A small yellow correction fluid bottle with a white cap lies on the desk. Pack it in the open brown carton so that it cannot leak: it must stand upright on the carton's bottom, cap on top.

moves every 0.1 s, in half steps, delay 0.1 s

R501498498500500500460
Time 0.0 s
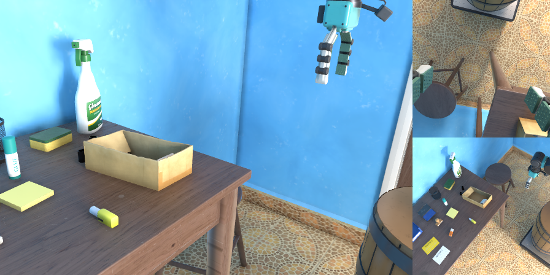C521 R575542453500600500441500419116

R486500492500498500460
R463504485498494499460
R434510471495490497500
R408516460493488496500
R393518454493488496460
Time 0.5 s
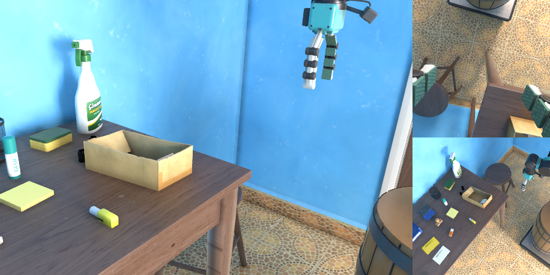C521 R564544449502600498445499416104

R389518452491492495460
R389518452491494495460
R391520453489496494470
R391520453490498493500
R391520453492500494500
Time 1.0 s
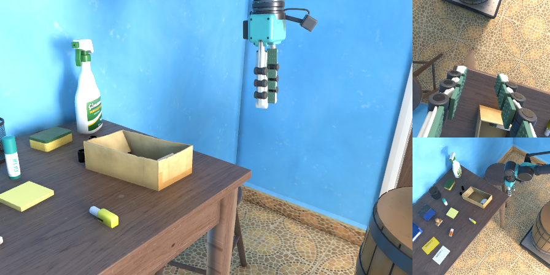C521 R534550436508599491451497413040

R391522453492500494500
R393524454491502491500
R391524453491504491500
R393526454493504492500
R395528455493504492500
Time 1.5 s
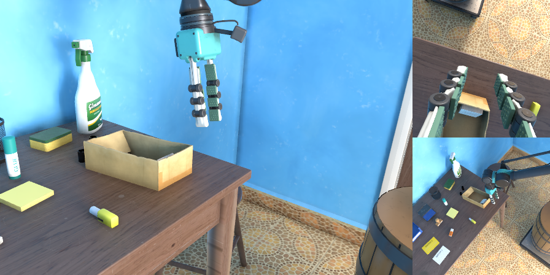C521 R504557423517597485449496414040

R396528453494504490500
R396530453494506490500
R396534453494506490500
R398540457495506488500
R400544458495508488500
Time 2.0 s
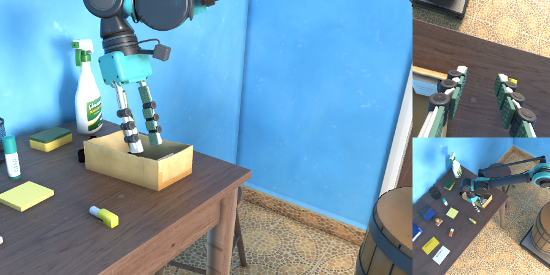C521 R475566410527594479445498417040

R412550462494508490500
R427554468496506491500
R449552477
R471546487
R488530496499500502500
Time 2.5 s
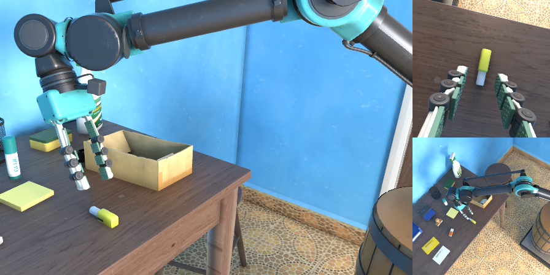C521 R454581401534591476441501419040

R498510499
R502498501
hold
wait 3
R504492502
hold
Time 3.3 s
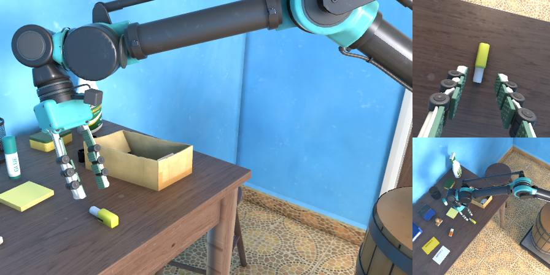C521 R453584401534591475441500419040

R504494500
hold
hold
R502512501
R502530501
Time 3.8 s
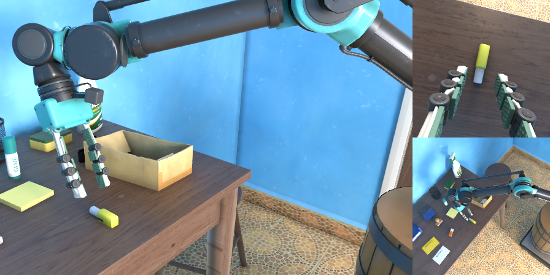C521 R454583401534591475441500419040

R504542502
R504544502498500499467
R501530503
R502514501
hold
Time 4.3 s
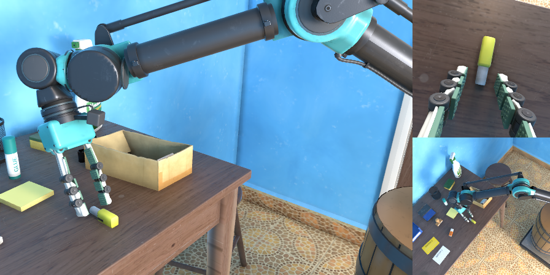C521 R454594401534590474441500419040

hold
hold
hold
hold
hold
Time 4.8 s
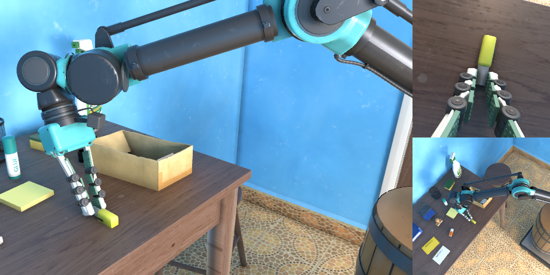C521 R454595401534590475441500419013

hold
R502478501
R503460504499500502500
R502446508492492507500
R505438512483484511500
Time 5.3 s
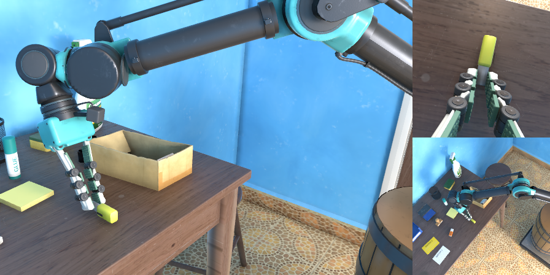C521 R454591402534591474441499419013

R506440514479480514500
R507450517478480516500
R505462516479482514500
R504472514484486512500
R502484508492492507500
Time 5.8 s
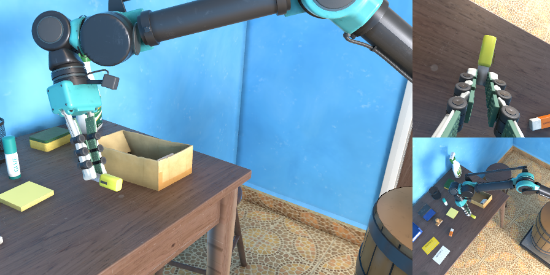C521 R454578405528589464457478413013

hold
hold
R504486509494494506500
R508474520485486515500
R509468530476478524500
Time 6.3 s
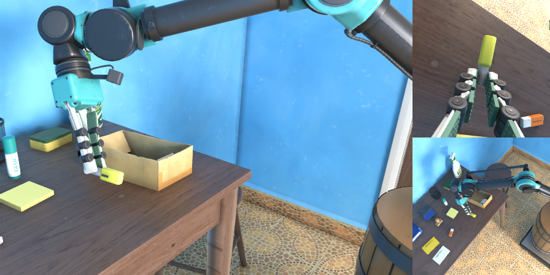C521 R454575407526588461463471412013

R511468535472472531500
R510470537472472535500
R508474536473472538500
R508478536475472539500
R509480534476474541500
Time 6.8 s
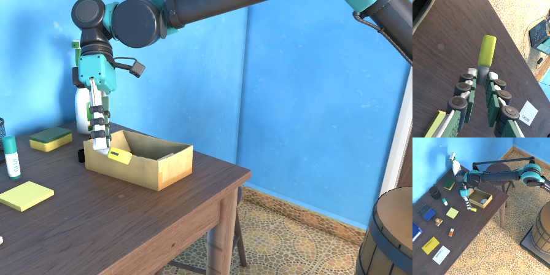C521 R456568416513582444497444417013

R509480534479476543500
R509482534481476544500
R509484534483476545500
R509486534483478548500
R509488534487480550500
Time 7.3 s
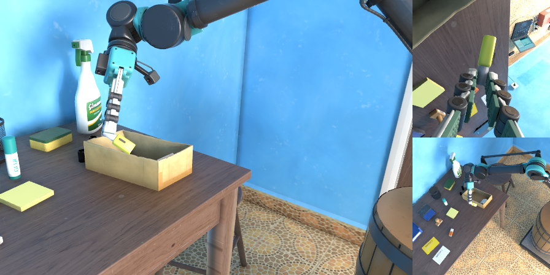C521 R458564425496571430541437434013

R509488534490482549500
R509490534491484550500
R509492534493484551500
R510492537495486552500
R509494539498488551500
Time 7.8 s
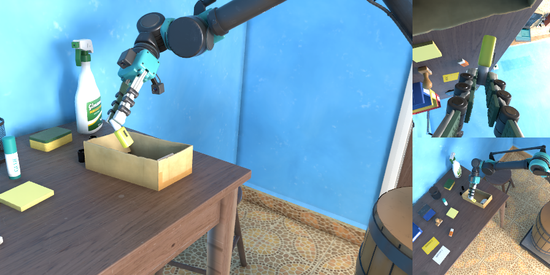C521 R460562435478558421576460449013

R510496537499490549500
R509498534501494544500
R509500530501498532500
R509500525502498522500
R506500514
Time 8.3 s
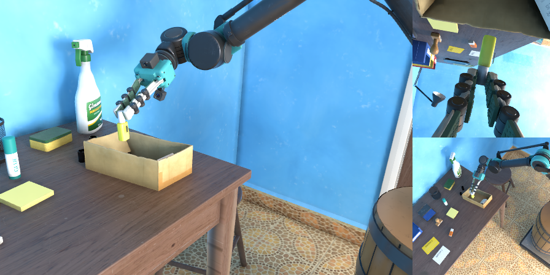C521 R462562445462544419589496456013

R503498504501500503500
hold
hold
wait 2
R500498496
hold
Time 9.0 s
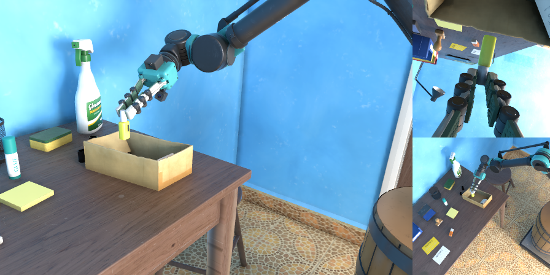C521 R462562447460543419590500456013

hold
hold
R502512501
R502528501
R500544500
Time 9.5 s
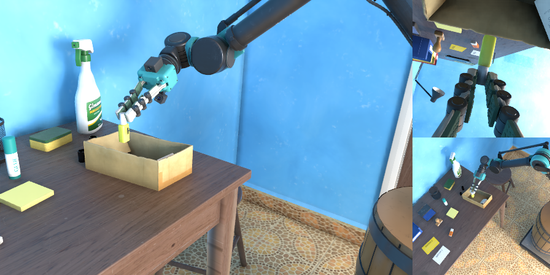C521 R462565446460543419590500456013

R500556500
R500562500
R502558501500500500500
R502542501
R503524499
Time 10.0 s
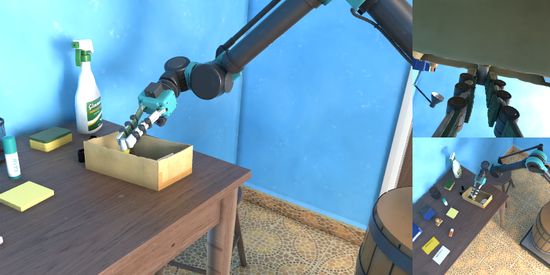C521 R462580447460542419590500456013

R503514499
R503510499
R501506498
hold
hold
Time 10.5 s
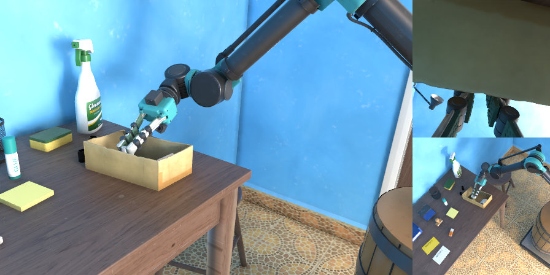C521 R462584447460542419590500456013

R500500500500500500527
hold
hold
R501498498
hold
hold
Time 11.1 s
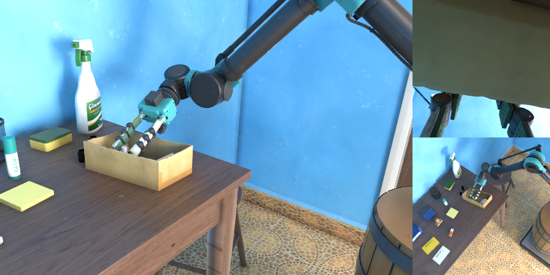C521 R462584447460542419590500456040

R502486501
R503468504
R507442508500500500530
R510416512
R513402518
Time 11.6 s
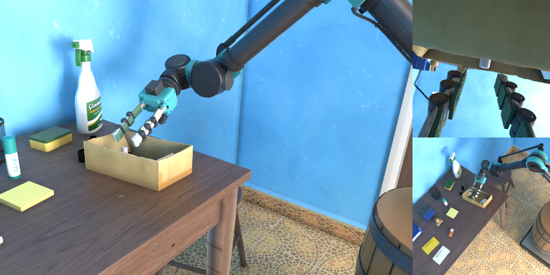C521 R463576448460542419590500456040

R515398524500498500500
R514410528
R514428528499502502500
R512452520
R507478508
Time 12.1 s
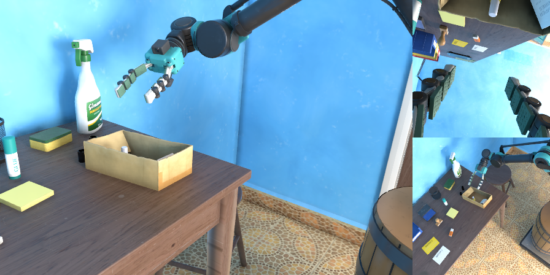C521 R466553455460543419590500456070

hold
hold
hold
hold
hold
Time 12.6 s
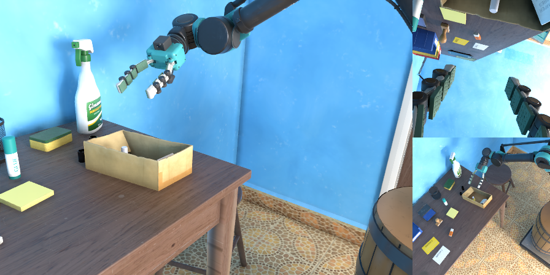C521 R466552456460542419590500456070

hold
hold
hold
hold
hold
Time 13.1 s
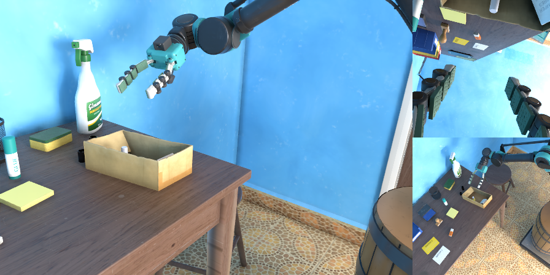C521 R466552456460542419590500456070

done
